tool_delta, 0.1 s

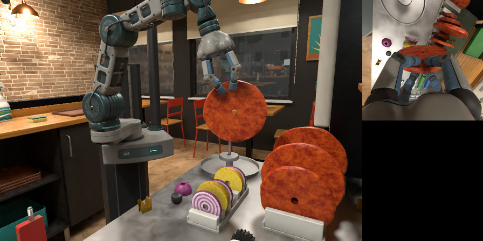R 134 38 712, 29 95 -6, 50 -21 -84, 20, tips 0 -19 156, 19 0 156, 0 20 156, -20 0 157. Base. Camera 382, 0 19 98, 100 3 0

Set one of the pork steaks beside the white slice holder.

R440512527501506520486t500527483i460500469m500458468r543500467
